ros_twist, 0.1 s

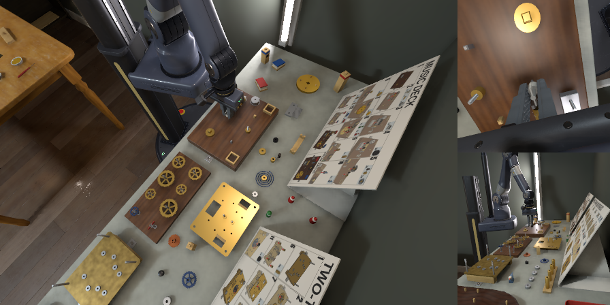R 293 -171 63, 0 -2 -100, -94 34 -1, 13. Base. Camera 470 -598 720, -18 39 -90, 96 27 -8

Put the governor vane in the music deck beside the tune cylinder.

twist: {linear: {x: 0.007, y: 0.001, z: -0.019}, angular: {x: 0.00, y: 0.00, z: 0.00}}
gripper: {position: 0.008}
cmd_vel: {linear: {x: 0.000, y: 0.000}, angular: {z: 0.00}}
